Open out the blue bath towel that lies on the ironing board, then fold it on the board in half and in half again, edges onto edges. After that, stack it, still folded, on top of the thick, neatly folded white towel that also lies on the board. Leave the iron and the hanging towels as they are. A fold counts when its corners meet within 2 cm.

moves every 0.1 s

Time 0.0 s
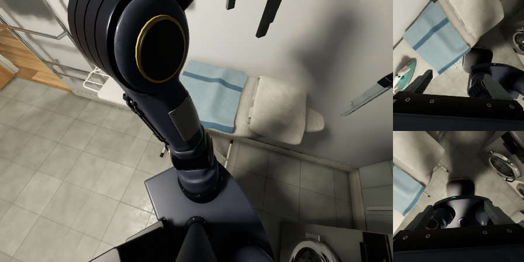C564 R575560273500600500545500411110e558527201 L529553345500600500546500411110e485527289

R499501499 L499501499500500500474
R501504502501498499500 L501506502501499500500
R503508507503495498500 L505513507502496499500
R506514515505492497500 L509523515503493498500
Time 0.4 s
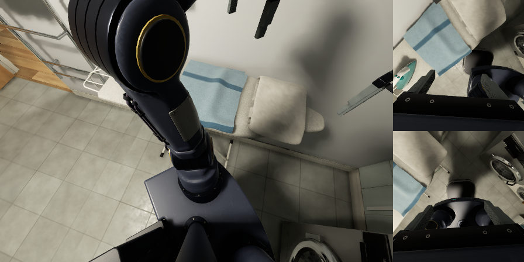C564 R576562276502600503550501413110e559527201 L530557348501600502549501413091e485527289

R508519521506489496500 L513532521503491498500
R510522524507487496500 L515537525504490498500
R511522525508486495500 L515538526505489497500
R510521525508486495500 L515537525505489497500
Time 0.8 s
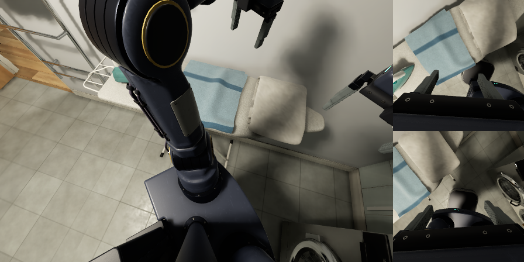C564 R580570285506599512564505423110e560527203 L536571357503600507560504420084e485527294

R509521525508486495500 L515537524505490497500
R509522525508486495500 L515538525505490497500
R509522524508486495500 L515538525505489497500
R510521524508487495500 L515537525505489497500
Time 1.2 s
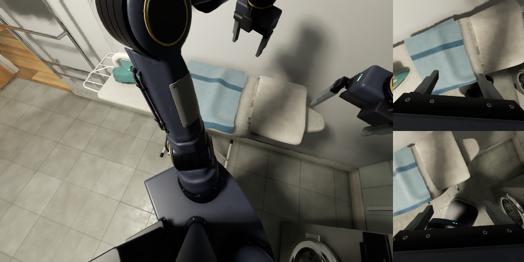C564 R585580298509596526581508441110e562528205 L544589370505599515574506433084e485528304

R509522525508486495500 L515538526505489497500
R509522525508486495500 L515538526505489497500
R509521525508486495500 L515538525505489497500
R509521524508486496500 L515537525505489497500e500518540
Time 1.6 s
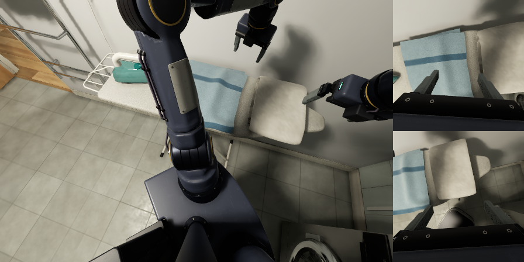C564 R589590309509592539592507460110e565529209 L550605381505597522584507446084e485534321

R508521524508487496500 L515537525505489497500e502520540
R509521524508487495500 L515538525505489497500e506521538
R508520524508486495500 L515537525505490498500e510521533
R508520522507487495500 L514535523505490498500e513520530
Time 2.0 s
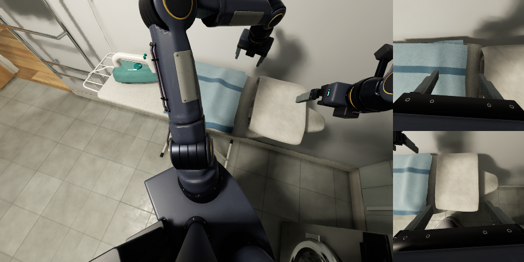C564 R593598320506586550598504481110e571532215 L557621392505596529592507461084e487543337

R507519521507488496500 L513533522505490498500e513519526
R505514516506491497500 L510525518504492498500e511515519
R504511511504493497500 L507520513503494498500e509513514
R502506506503495498500 L504511506
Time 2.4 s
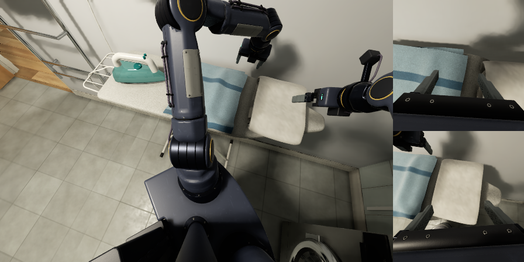C564 R595604327503582557600500494110e576535219 L561632399504594534596507471084e492550346

L501504502
R500501499 L500500499501500500500
hold
hold
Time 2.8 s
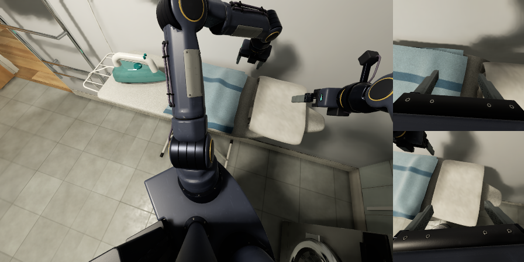C564 R595605328503582558600500495110e577536220 L561632400504594535596507471084e493550347

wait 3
R499501497 L499500498
hold
L499500498
hold
hold
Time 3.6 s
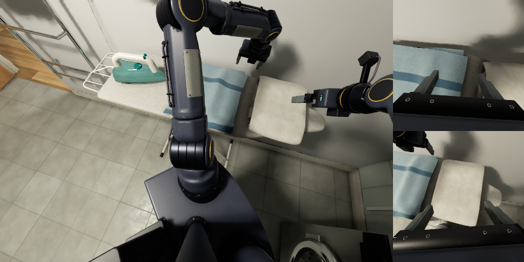C564 R595605327503582558600500495110e577536219 L561632400504594535596507471084e493550347

L500507499
L500516500
L500526501
L500532501
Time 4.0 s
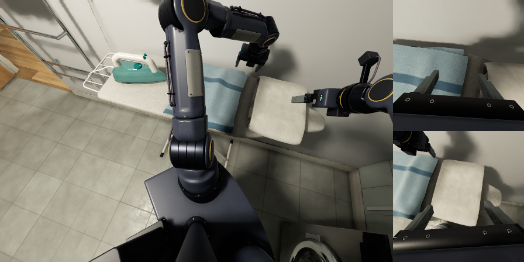C564 R595605327503582557600500495110e577536220 L561639400504594534596507471084e494553349

L500532501
L500529500
L500523498e503511509
L500516498e501509507
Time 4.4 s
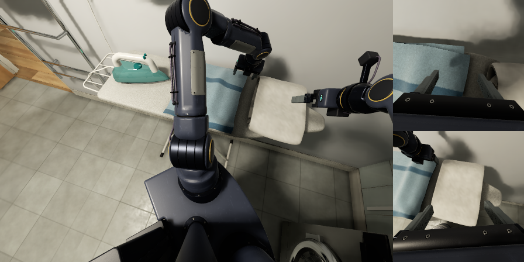C564 R595605327503582557600500495110e577536219 L561651401504594534596507471084e496558353

L500508499
L499503499
hold
hold
hold
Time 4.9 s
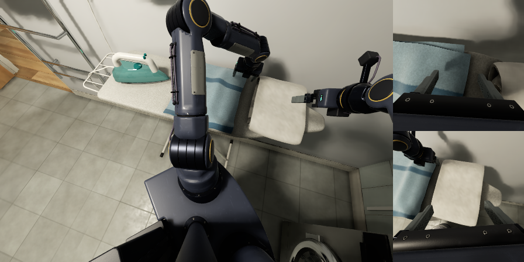C564 R595605327503582557600500495110e577536219 L561653401504594535596507471084e496559354

L500502499
L500504499
L500506499
L500506499
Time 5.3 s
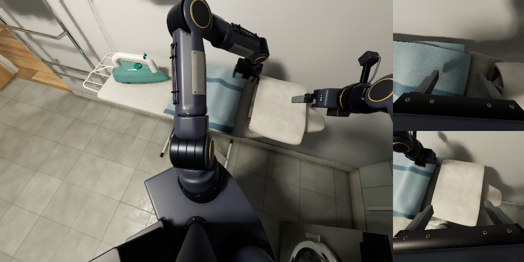C564 R595605327503582557600500495110e577536219 L561655401504594535596507471084e497560355

L500506498
L499505498
L499505499
L499506499
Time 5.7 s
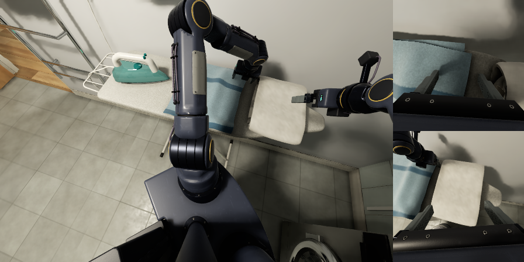C564 R595605327503582557600500495110e577536219 L561657401504594535596507471084e497561356

L500506499
L500506498
L500505499
L500505499
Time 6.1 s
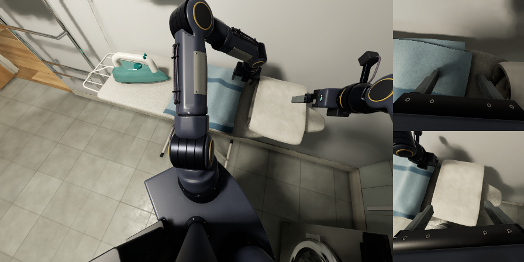C564 R595605327503582557600500495110e577536219 L561659401504594535596507471084e498562356

L500506499
L499507499
L500499499
hold
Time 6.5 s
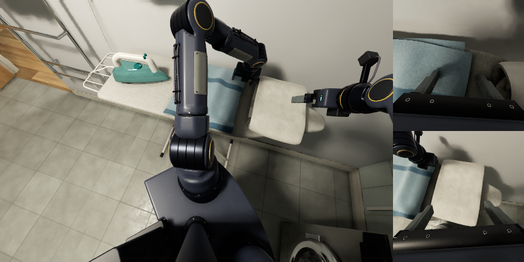C564 R595605327503582558600500495110e577536220 L561660401503594535595507471084e499562357

hold
hold
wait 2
L499501498500500499460
L499501498500500499460
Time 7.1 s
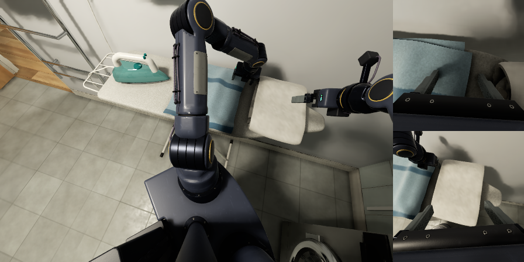C564 R595605327503582557600500495110e577536219 L561660401504594535596507471084e498562356

L499501499500500500460
hold
hold
L501501498500500499460
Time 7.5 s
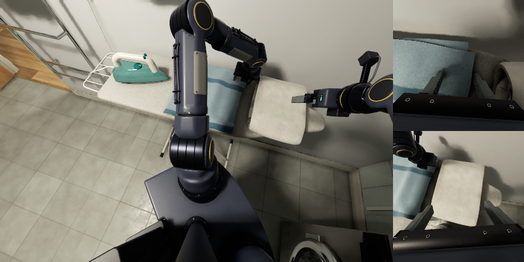C564 R595605327503582557600500495110e577536220 L561660401503594535595508471057e498562356

L502501498500500499490
L500502499500500500490
L497503500500499500490
L497503500500499500490
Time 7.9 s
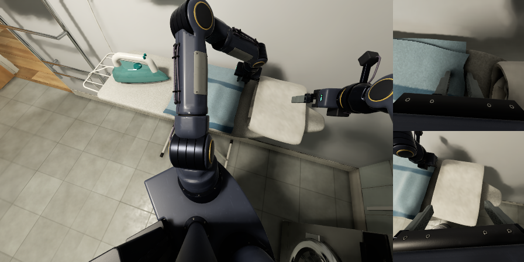C564 R595605327503582558600500495110e577536220 L562659401504594535596507471033e498562357

L497503500500500500490
L498503500500500500490
L497503500500500500490
L496504501500500500490
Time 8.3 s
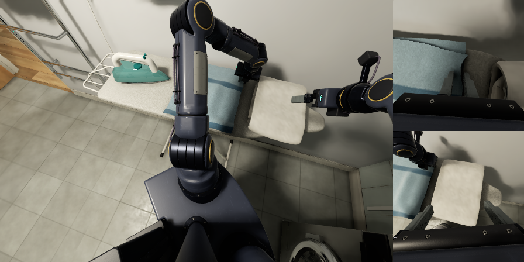C564 R595605327503582558600500495110e577536220 L562659401504594535596506471020e498562357

L496504501500499501490
L496505501500499501492
L496504501500500500492
L496504501500500500493
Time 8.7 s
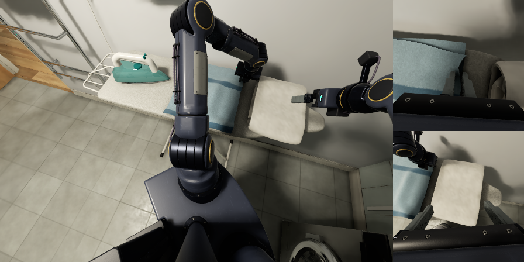C564 R595605328503582558600500495110e577536220 L562658401505594535596506471013e498561356

L495505501500499501493
L495505501500499501493
L496504501500500500494
L496504501500500500494
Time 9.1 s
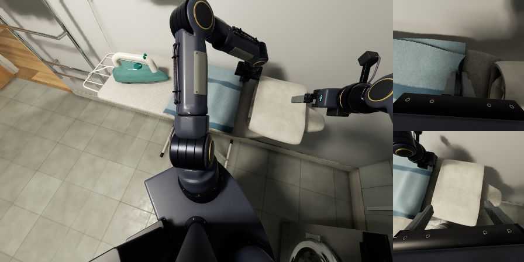C564 R595605327503582558600500495110e577536220 L562658401505594535596506471011e498561356

L495505501500500501494
L495505501
hold
L496505502
hold
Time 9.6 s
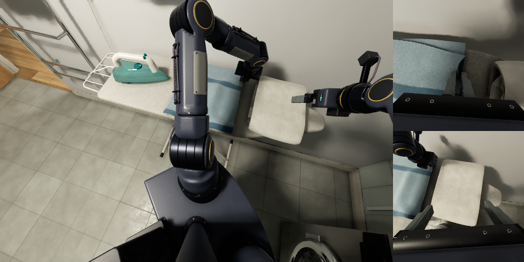C564 R595605327503582558600500495110e577536220 L562658401504594535595507471010e498561356

hold
L494500500
L493493499
L492486498
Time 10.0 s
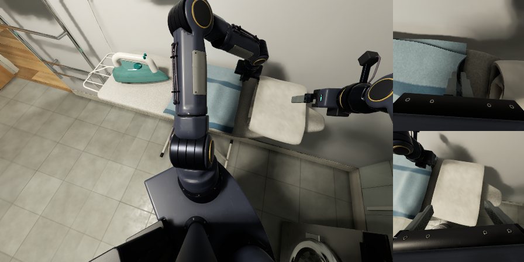C564 R595605327503582558600500495110e577536220 L561656400504594535595507471007e497559355

L491480496
L493479495
L495480495
L496483495
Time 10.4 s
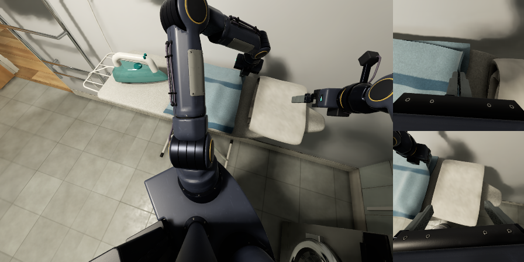C564 R595605327503582557600500495110e577536219 L558646398504594535595507471003e494554350

L497488496
L498494498
hold
hold
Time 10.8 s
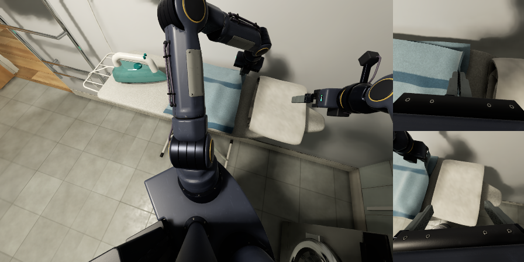C564 R595605327503582557600500495110e577536219 L558644398504594535595507471003e493552348

hold
hold
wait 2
L498493497
L495486495500499500500
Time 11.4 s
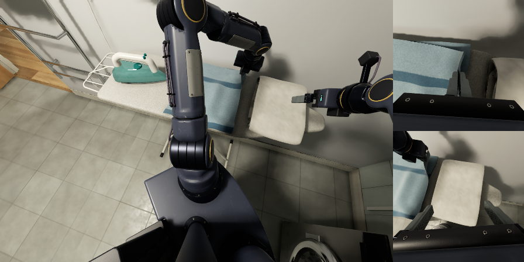C564 R595605327503582557600500495110e577536219 L557642398504594535596507471003e493551347

L490479494500498499500e489489488
L485474495500497499500
L479474496500494499500
L476477496499492498500
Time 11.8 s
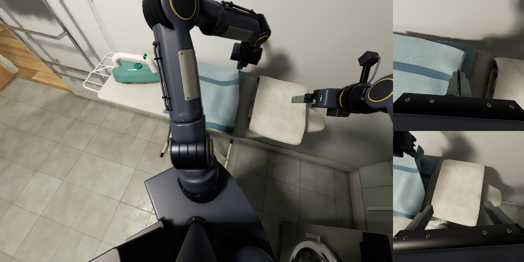C564 R595605327503582557600500495110e577536220 L550632396503594535597505478003e488545340

L474478496499492497500
L473478496500492497500
L472479496500492498500
R499501500 L472482495499491498500
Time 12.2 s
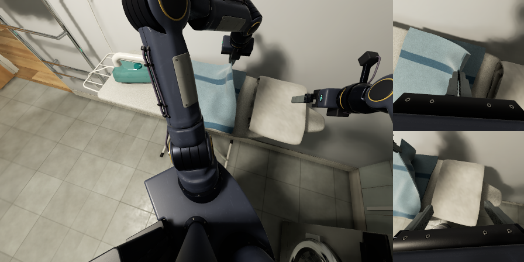C564 R595605327503582557600500495110e577536220 L539622395503594534599501490003e484537328

R494503507501500500500 L472486495498491498500
R487506516502500500500 L475490495497491498500
R480510527503499500500 L476494494496490499500
R474511535504499500500 L477496494495489499500
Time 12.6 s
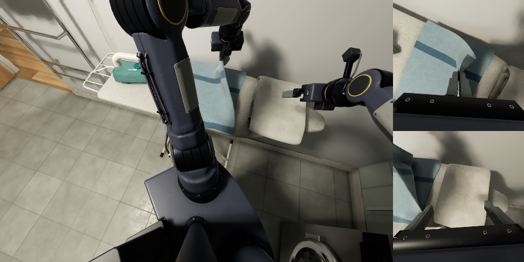C564 R589608337502580560600500496110e576537226 L528618393500595530600498504003e484533319

R471513539504499500500 L477497493495489499500
R472512539505499499500 L476498493495490499500
R471513539505499499500 L476500492495490498500
R471513539505500500500 L475500492495489498500
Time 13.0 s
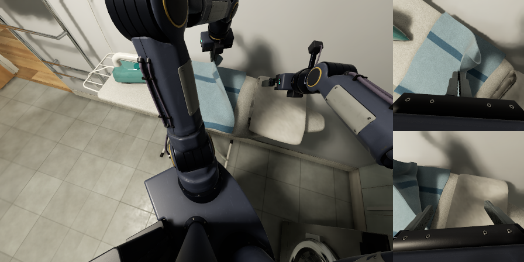C564 R578613352502577564600500497110e571543240 L519618391499597524598497518003e484531314

R471513540505500500500 L476501492495489499500
R471513540505499500500 L476500492495489499500
R472514538504499500500 L476500492494490498500
R473516537504499500500 L476500492494490498500
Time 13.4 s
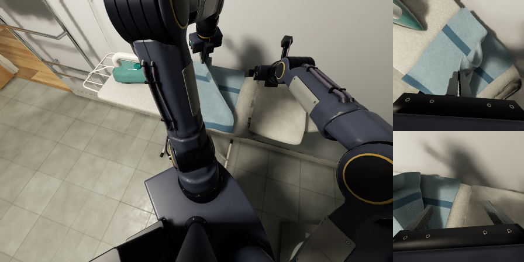C564 R565619372501573569600500498110e564552255 L508618388498599514594497535003e485530311

R473521536 L476500492495490499500
R475525534502500500500 L477500493495489499500
R477530532502500500500 L477500492495489499500
R479533530 L476501492495489498500
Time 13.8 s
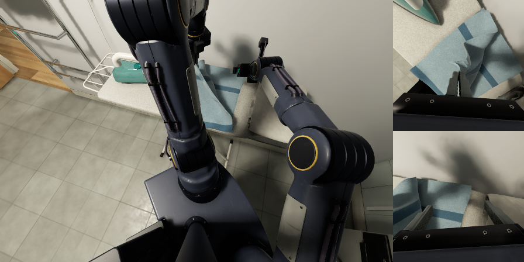C564 R555631387501571571600500499110e556566268 L498618385498600506587498550003e486530310

R481532527 L478500492495490498500
R484528523 L481500494496492499500
R487522517 L485501495497494500500
R490515512 L490501495497495500500
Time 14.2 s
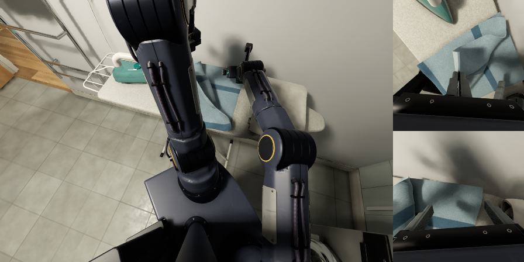C564 R549641396501571571600500498110e550584277 L491618383500600501581500559003e486530310

R495508505 L494500496
hold
hold
hold
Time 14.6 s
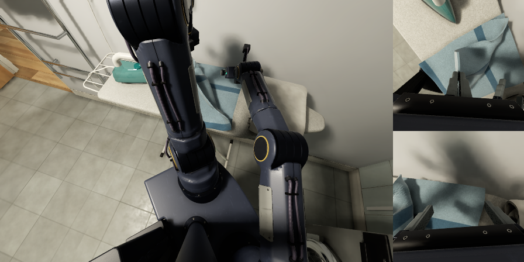C564 R548643398501570571600500498110e549588278 L490618383500600500580501561003e486530310

R500500499
hold
hold
hold
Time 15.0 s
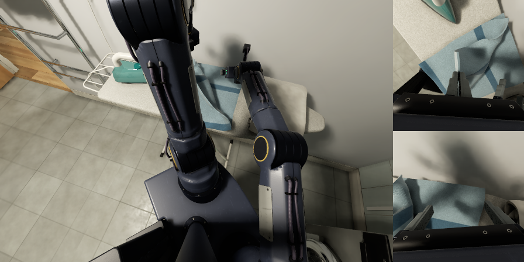C564 R548643398501570571600500498110e549588279 L490618383500600500580501561003e486530310

hold
hold
hold
hold
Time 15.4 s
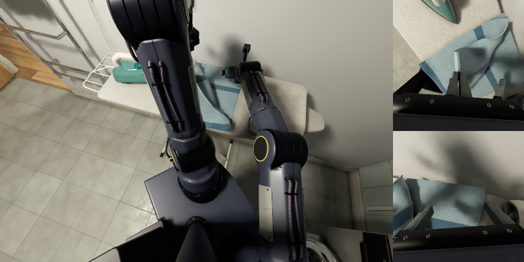C564 R548643398501570571600500498110e549588279 L490618383500600500580501561003e486530310

hold
hold
hold
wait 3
R499511500
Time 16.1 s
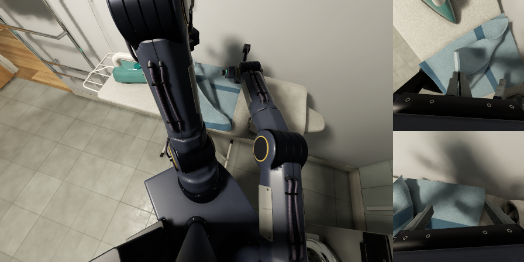C564 R548643398501570571600500498110e549588279 L490618383500600500580501561003e486530310

R499522502
R499528504
R499527504
R499523502
